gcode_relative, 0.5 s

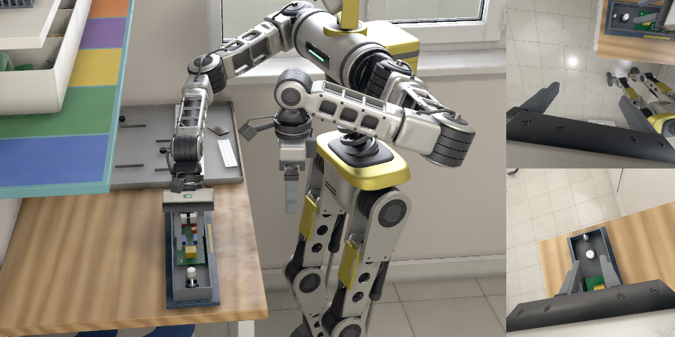R 506 185 102, 17 46 -87, 94 -35 0, 34. L 358 380 319, 0 0 -100, -42 -91 0, 110. Base. Camera 894 1469 1075, -33 -80 -51, -92 39 -1

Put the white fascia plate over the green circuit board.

T1 G91 G1 X-19.4 Y-80.7 Z17.1 A-5.4 B2.9 C-11.3 S38.9
